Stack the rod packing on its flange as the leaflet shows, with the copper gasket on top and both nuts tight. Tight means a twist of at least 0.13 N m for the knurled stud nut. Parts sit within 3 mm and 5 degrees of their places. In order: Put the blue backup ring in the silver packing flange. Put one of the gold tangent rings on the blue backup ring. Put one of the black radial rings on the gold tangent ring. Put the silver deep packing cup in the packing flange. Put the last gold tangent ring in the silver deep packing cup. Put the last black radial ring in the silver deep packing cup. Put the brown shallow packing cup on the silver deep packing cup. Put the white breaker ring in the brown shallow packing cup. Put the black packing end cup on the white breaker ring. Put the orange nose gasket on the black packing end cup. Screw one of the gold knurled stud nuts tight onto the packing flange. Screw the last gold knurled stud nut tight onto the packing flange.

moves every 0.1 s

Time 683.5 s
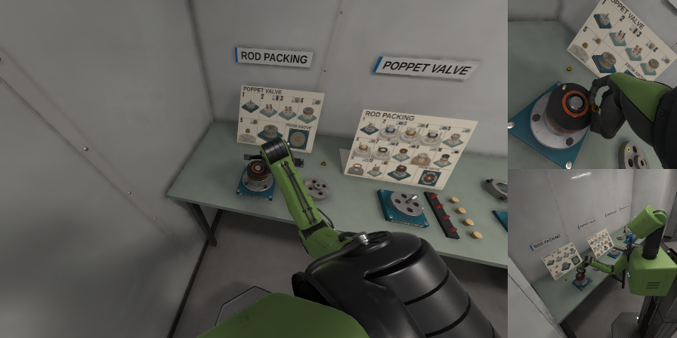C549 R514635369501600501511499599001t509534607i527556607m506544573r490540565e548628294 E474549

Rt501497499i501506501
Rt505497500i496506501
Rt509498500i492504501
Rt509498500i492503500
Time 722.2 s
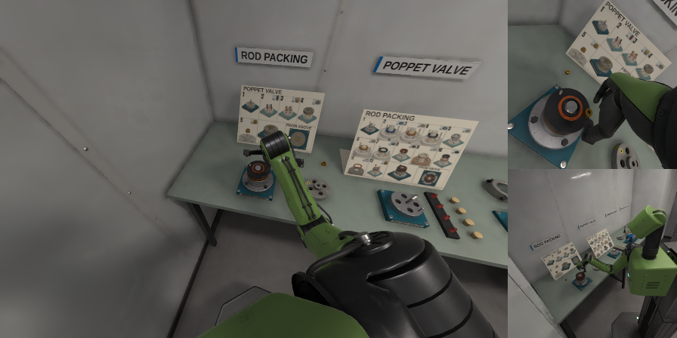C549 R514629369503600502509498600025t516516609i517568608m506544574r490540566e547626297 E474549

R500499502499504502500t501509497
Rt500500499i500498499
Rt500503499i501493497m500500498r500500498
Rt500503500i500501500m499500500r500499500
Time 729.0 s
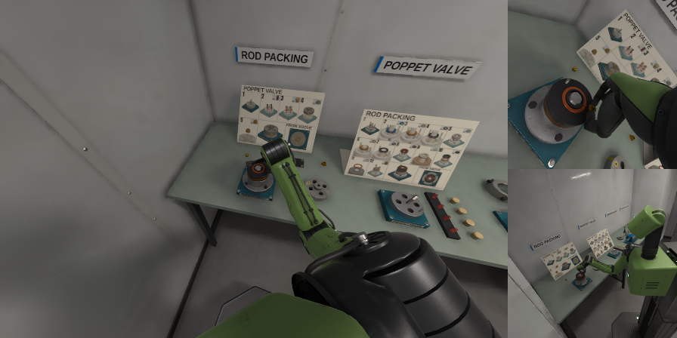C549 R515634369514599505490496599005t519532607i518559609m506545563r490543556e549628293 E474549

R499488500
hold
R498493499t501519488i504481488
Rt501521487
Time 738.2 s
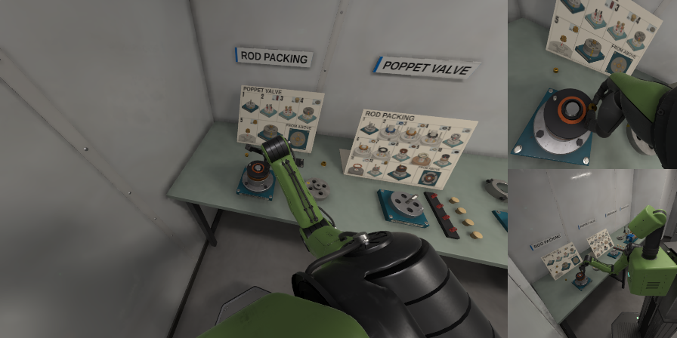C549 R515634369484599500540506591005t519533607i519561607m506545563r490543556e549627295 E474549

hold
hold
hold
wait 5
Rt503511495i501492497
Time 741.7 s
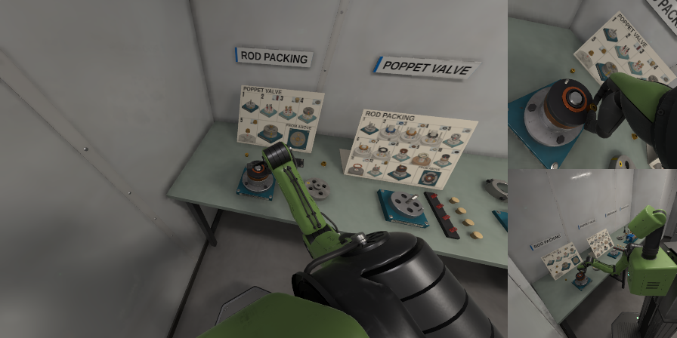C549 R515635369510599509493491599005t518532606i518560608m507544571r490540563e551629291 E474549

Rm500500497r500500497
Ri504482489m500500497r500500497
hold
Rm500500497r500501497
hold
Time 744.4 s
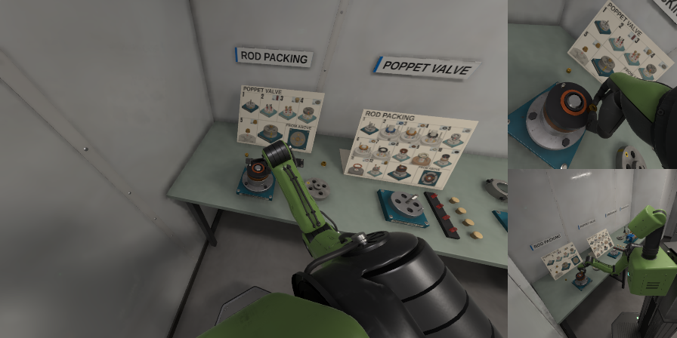C549 R515634369502600506506494600005t516533607i518560608m507545562r489544555e550629292 E474549

R501500499499503501500
Rt505518489
hold
hold
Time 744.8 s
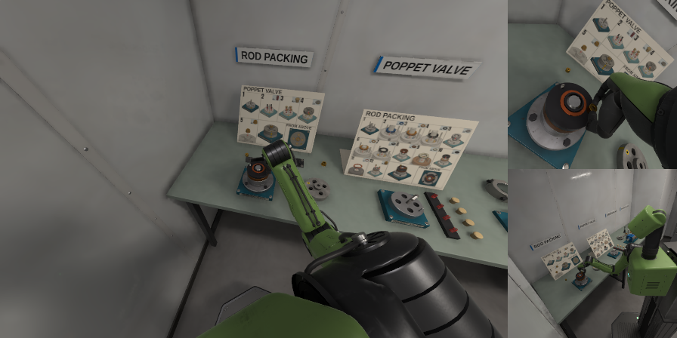C549 R515634369501600505509495599005t515533607i518560608m507545562r489544555e550628292 E474549

R500500499500502501500
R500500499500503502500
R501500499499503502500
R501500499499503501500
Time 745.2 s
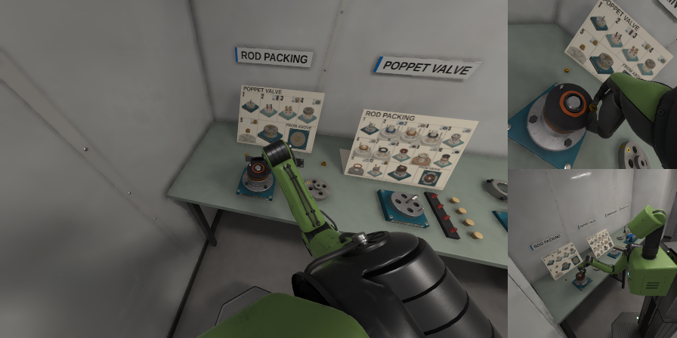C549 R515634369500600505512495599005t515533607i518560608m507545562r489544555e550628292 E474549

R501500499499502501500
hold
hold
R501500499499502501500
R501500499499503502500
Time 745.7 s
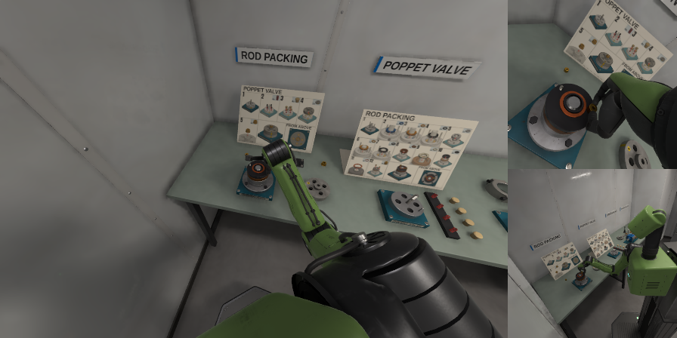C549 R515634369499600504514496599005t515533607i518560608m507545562r489544555e550628293 E474549

R501500499499503502500t507518489i504483490
R501500499499503502500
hold
hold
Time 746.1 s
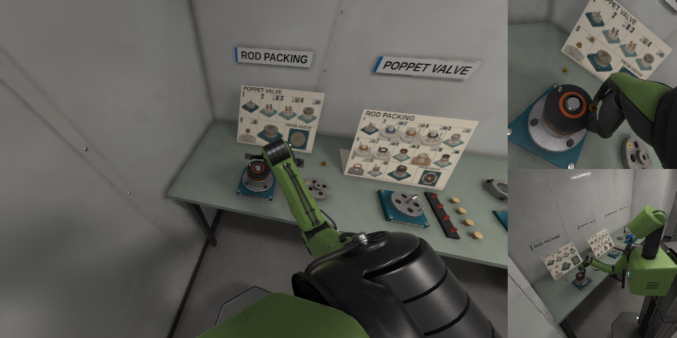C549 R515634369497600503518498598005t516533607i518560608m507545562r489544555e550628293 E474549

R500500499499502501500
R500500499499503501500
R500500499499503501500
R500500499499503501500
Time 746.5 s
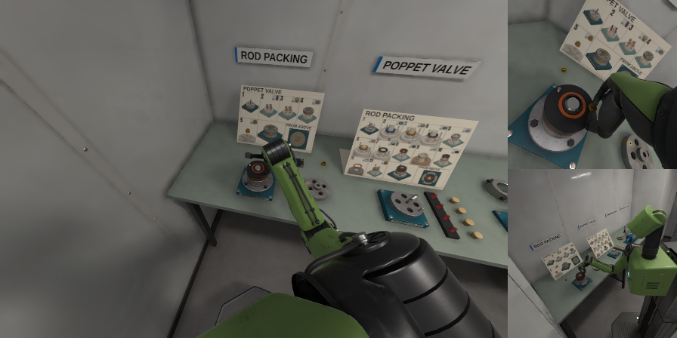C549 R515634369495600502520499598005t516533607i518560608m507545562r489544555e549628293 E474549

hold
hold
R499500500500502501500
R499501500499503502500
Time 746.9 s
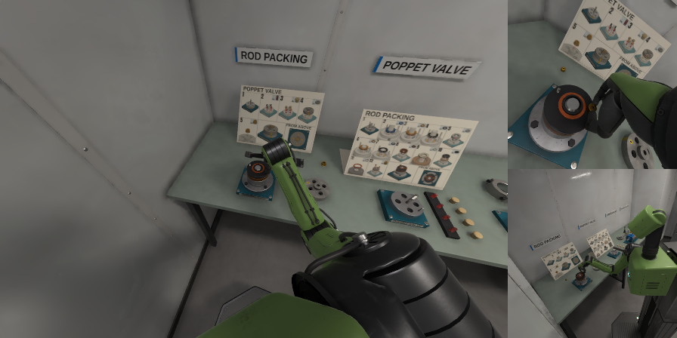C549 R515634369494600502522500597005t516533607i518560608m507545562r489544555e549628294 E474549

R499501500499503502500
R499501500499503501500
R499501500499502501500
hold
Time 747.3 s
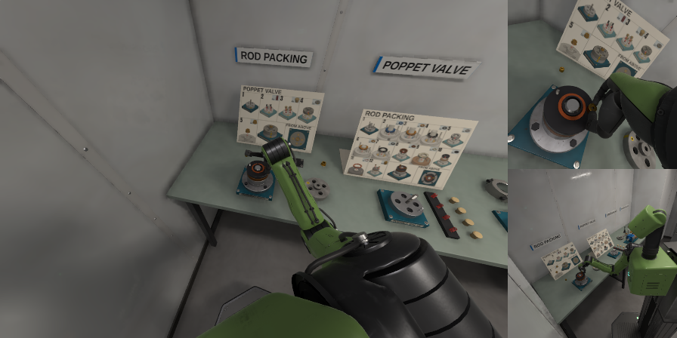C549 R515635369492600501526501597004t516533607i518560608m507545562r489544555e549628294 E474549

hold
R499500499499502501500
R499499499499503501500
R499499499499503501500
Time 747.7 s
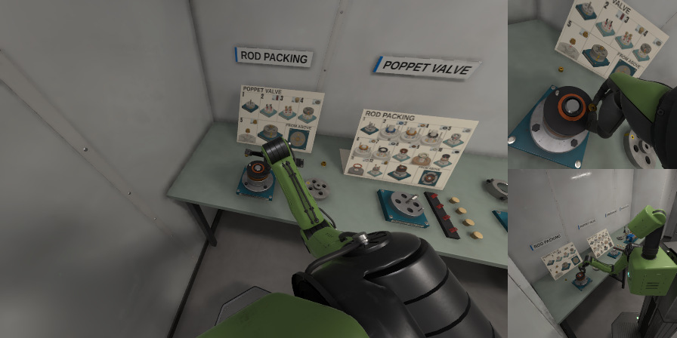C549 R515634369491600501528502596005t516533607i518560608m507545562r489544555e549628294 E474549

R499499498499503501500t508518488
hold
hold
R500500500499502500500
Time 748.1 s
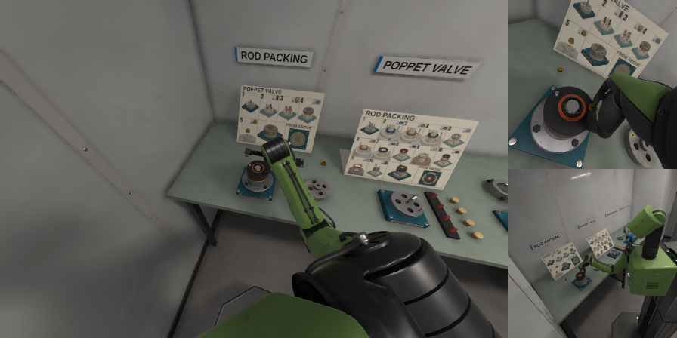C549 R515634369490600500530503595005t516533607i518560608m507545562r489544555e549628294 E474549

R500501501
R501501501499503501500
R501501501499503501500
hold
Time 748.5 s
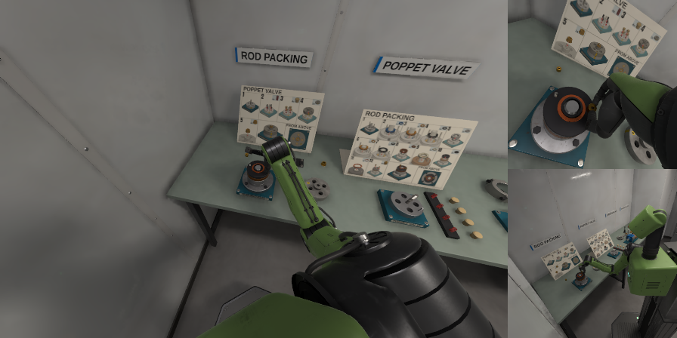C549 R515635369489599500533504594005t517533607i518560608m507545562r489544555e549627295 E474549

hold
R501501499499502500500
R501501498499503501500
R500501498499503501500
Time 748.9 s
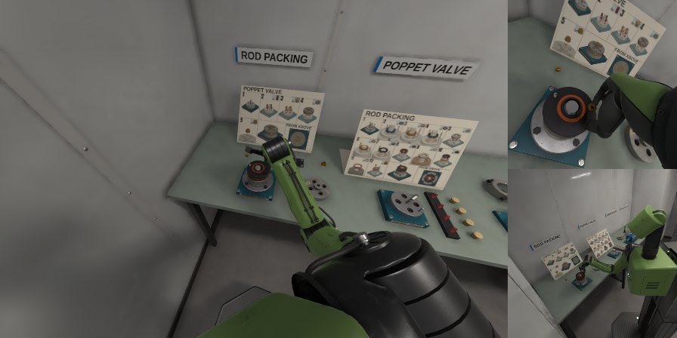C549 R515635369488599500535504594005t517533607i518560608m507545562r489544555e549627294 E474549

R500501498499503501500
hold
hold
R500501498499502500500
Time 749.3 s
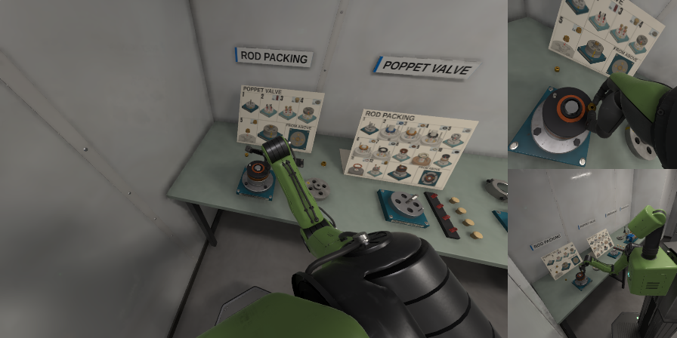C549 R515635369487599500536505593005t517533607i518560608m507545562r489544555e549627295 E474549

R500501498498502500500
R500501498498503501500
R500501499
R500501499499502501500
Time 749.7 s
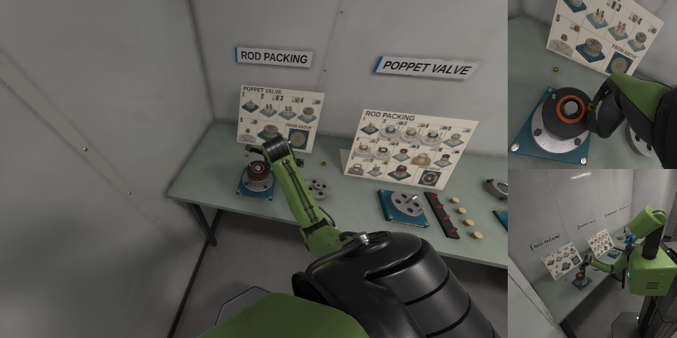C549 R515635369486599499539506592005t518533607i518560608m507545562r489544555e549627295 E474549

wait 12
R499500500500500500500
hold
hold
hold
Rt506518490i503484492
Rt503509495i501492496
Rt500499500i500499500
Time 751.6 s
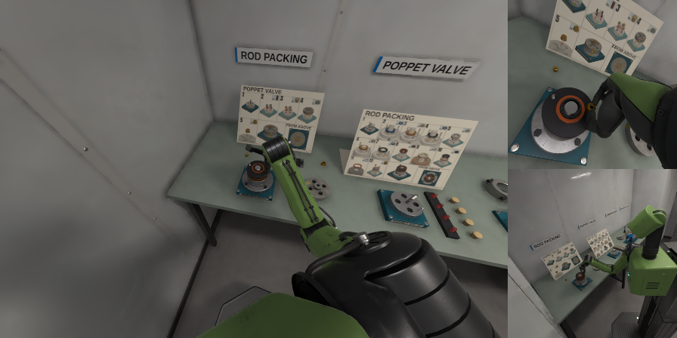C549 R515635369486599500539506592005t518533607i519560608m507545562r489544555e549627295 E474549

R499500500t499498500i499501500
Rt500497500i499503500
Rt500496502i499504500
Rt500492500i499509499m500499503r500499503
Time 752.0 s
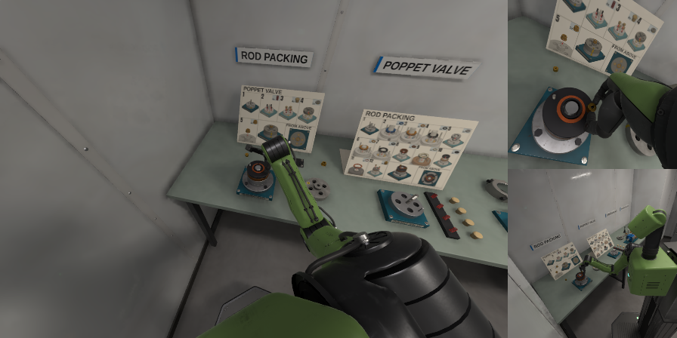C549 R515635369486599499539506592009t517529607i518563608m507545562r489544555e549627295 E474549

Rt500494500i499507499m500499506r500499505
Rt500497499m500500507r500499505
Rt500500499i500501500m500500506r500499505
Rm500500506r501499505
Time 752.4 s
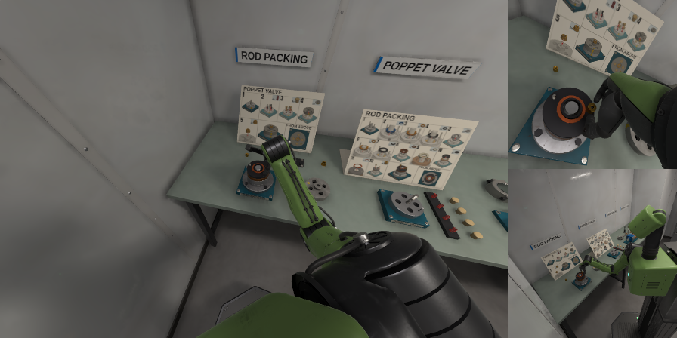C549 R515635369486599499539507592018t517524607i517570607m507544570r489542561e549627295 E474549

R500498499500498499500r501499504
R500496499500495497500r500499503
R499490499501489494500
R498484499502483491500
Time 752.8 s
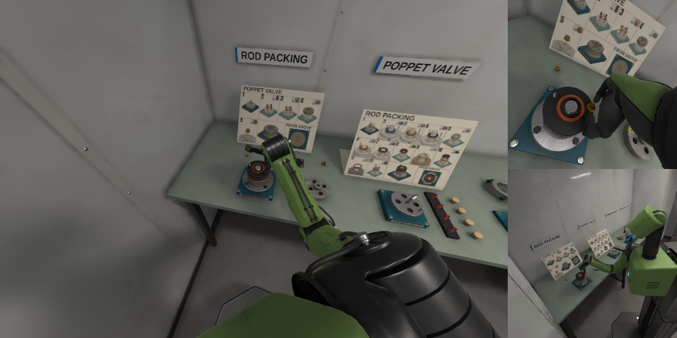C549 R515633368490599499533505594018t517524606i517570607m507544574r490541566e548627296 E474549

R495482507502482491500
R492485520502487493500
R487491536501491497500
R483497549500493499500
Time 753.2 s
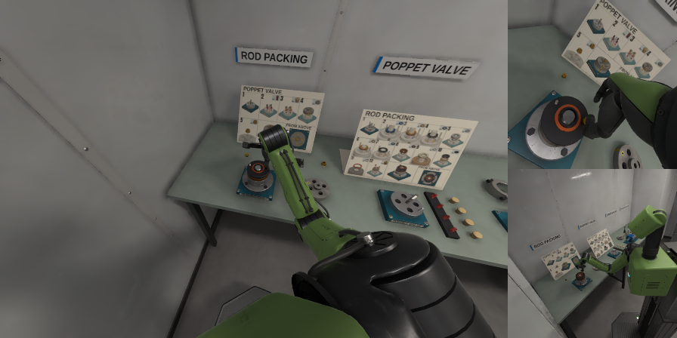C549 R513627376500600500513500599018t517524606i517570607m507544574r490541566e544623302 E474549

R479503555500493500500
R477507556500492500500
R475511553501491500500
R473514551501491500500
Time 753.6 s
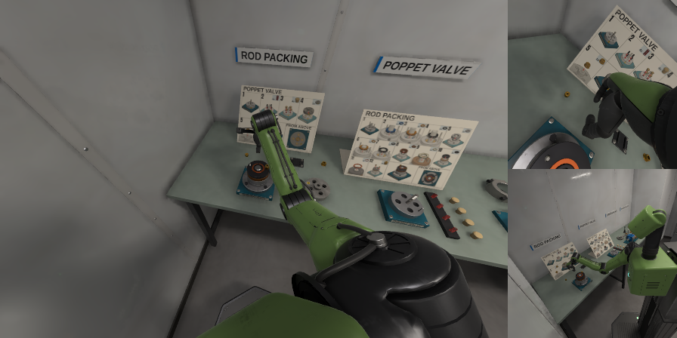C549 R503629398501600499502501600018t517524606i517570607m507544574r490541566e532614314 E474549

R473522544502491500500
R473530538502491500500
R478538527502492500500
R484540516502494500500
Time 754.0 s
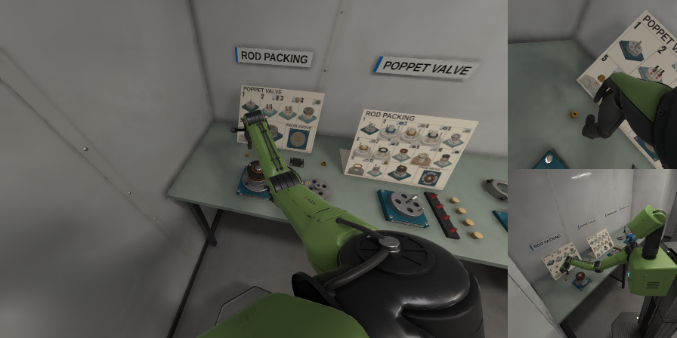C549 R494639412501600499490501600018t517524606i517570607m507544574r490541566e523603321 E474549

R491535506501496500500
R496525501
R498513499501500501500
hold
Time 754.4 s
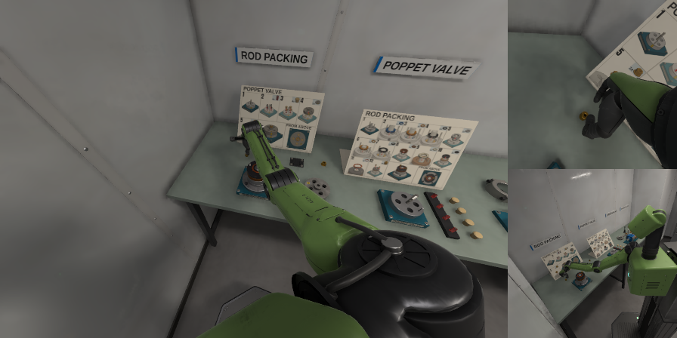C549 R490651415501600500485500599018t517524606i517570607m507544574r490541566e521602321 E474549

hold
hold
hold
hold
R500505500
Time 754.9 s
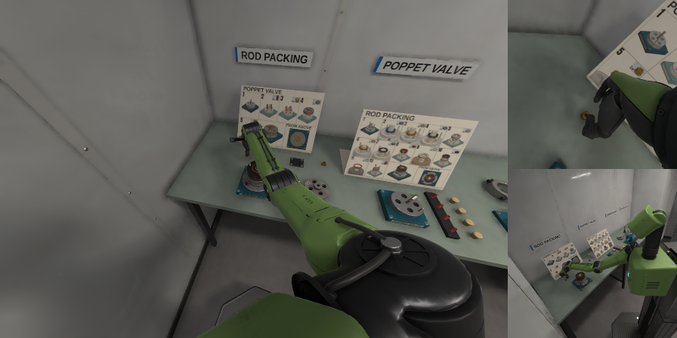C549 R490652415500600501486499599018t517524606i517570607m507544574r490541566e521603321 E474549

R500509501500499500500
R500514501
R499516501500499500500
R499517500
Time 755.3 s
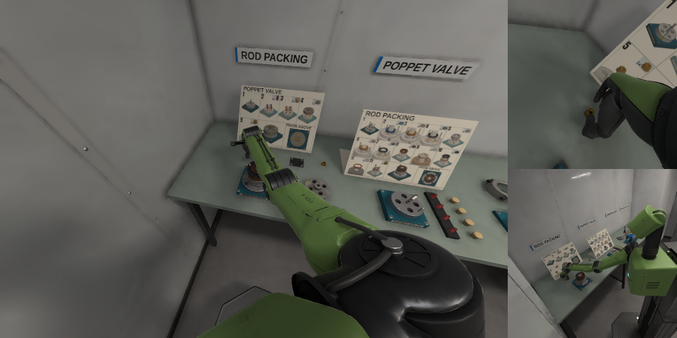C549 R490658415501600501485500599018t517524606i517570607m507544574r490541566e520602322 E474549

R499513500
R500508499
R500504500
hold
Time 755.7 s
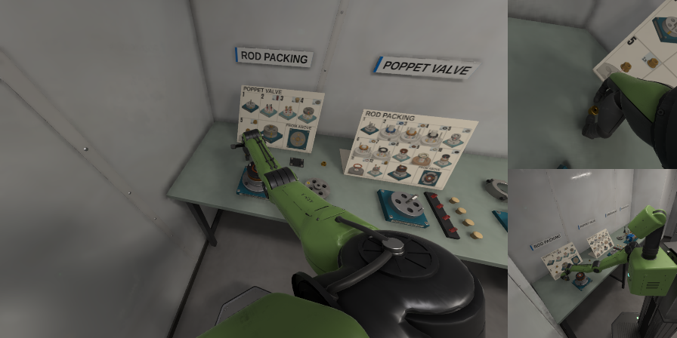C549 R490661415500600501484500599018t517524606i517570607m507544574r490541566e520601322 E474549

R500501500
hold
hold
R501499499t500504500i500496500
